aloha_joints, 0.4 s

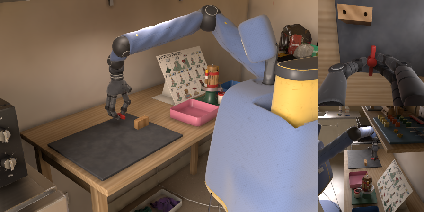R joints 129 -17 -106 83 -67 40 80, 601 385 59, 0 0 -100, -38 92 0, 17, tips 0 -21 176, 15 19 178, -15 18 178. Torso joints 395. Base. Camera -702 816 645, 83 -41 -37, -45 -90 0
[2.246, -0.290, -1.843, 1.443, -1.165, 0.697, 1.396, 0.11, 0.000, -0.021, 0.176, 0.015, 0.019, 0.178, -0.015, 0.018, 0.178, 0.395, 0.000, 0.000, 0.000]

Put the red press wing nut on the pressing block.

[2.302, -0.248, -1.867, 1.492, -1.126, 0.734, 1.205, 0.01, 0.000, -0.012, 0.173, 0.015, 0.012, 0.176, -0.015, 0.011, 0.176, 0.396, 0.000, 0.000, 0.000]
